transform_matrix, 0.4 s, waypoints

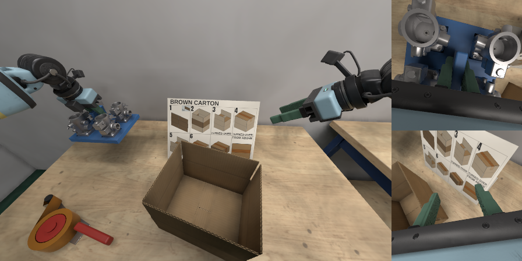R 513 -249 1116, 49 51 -71, 71 -70 -1, 64. L 633 387 1029, 33 -11 -94, -13 -99 8, 16. Base. Head 0 41. Camera 192 1 1334, 75 0 -66, 0 -100 0
right matrix: 0.501 0.711 0.494 0.513 0.500 -0.703 0.505 -0.249 0.707 -0.007 -0.708 1.116; gripper: 0.064
left matrix: 0.935 -0.128 0.332 0.633 -0.094 -0.989 -0.115 0.387 0.343 0.076 -0.936 1.029; gripper: 0.016
base: 0.000 0.000 0.000
head: 0.002 0.723

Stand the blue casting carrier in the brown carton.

right matrix: 0.501 0.711 0.494 0.512 0.499 -0.704 0.506 -0.249 0.707 -0.007 -0.707 1.116
left matrix: 0.918 -0.233 0.321 0.591 -0.200 -0.971 -0.133 0.275 0.343 0.058 -0.938 1.107; gripper: 0.000
